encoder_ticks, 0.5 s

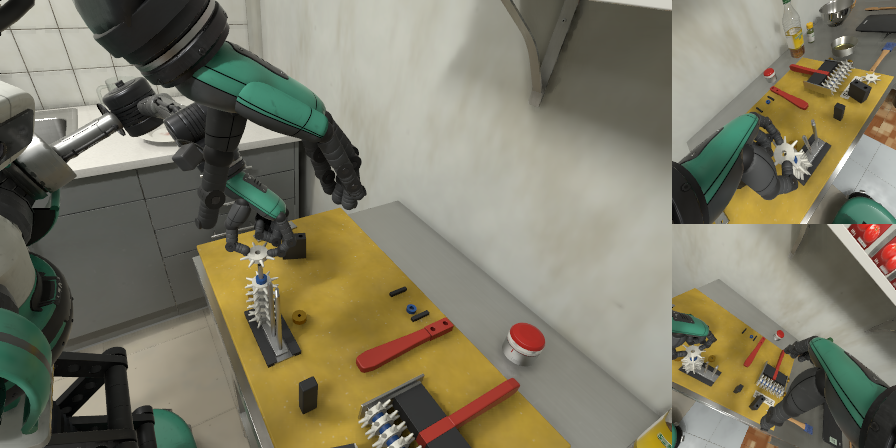R joints 17 130 37 92 -55 89 -155, 394 -302 434, 0 0 -100, 100 0 0, 96, tips 15 -12 123, 21 106 124, 4 106 125, -13 107 122, -28 104 102. L joints 119 19 -81 100 92 -73 64, 427 -124 211, -21 -19 -96, -89 45 10, 15, tips 18 -26 107, 17 -66 108, 6 -44 64, -10 -43 57, -21 -41 52. Torso joints 215. Base. Camera 299 -564 613, 42 69 -59, 87 -49 6
2245,3532,2464,3099,1417,3063,282,96,15,-12,123,21,106,124,4,106,125,-13,107,122,-28,104,102,3403,2266,1121,3187,3090,1218,2781,15,18,-26,107,17,-66,108,6,-44,64,-10,-43,57,-21,-41,52,215,0,0,2048

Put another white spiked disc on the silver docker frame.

2245,3531,2464,3099,1417,3063,282,96,15,-12,123,21,106,124,4,106,125,-13,107,122,-28,104,102,3390,2270,1111,3200,3073,1229,2789,0,17,-28,105,18,-61,106,6,-45,64,-11,-42,56,-21,-41,52,215,0,0,2048
